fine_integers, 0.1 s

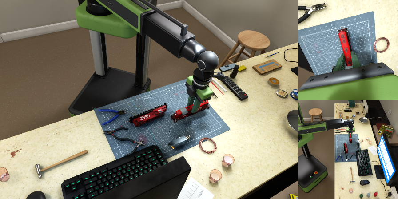R 425 598 76, 0 0 -100, 70 71 0, 22. Camera 1092 561 829, -64 -15 -75, -30 95 7
42455,59769,7629,-11863,-29085,65,2224

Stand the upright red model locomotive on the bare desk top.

42450,59786,10440,-11871,-29071,64,1915
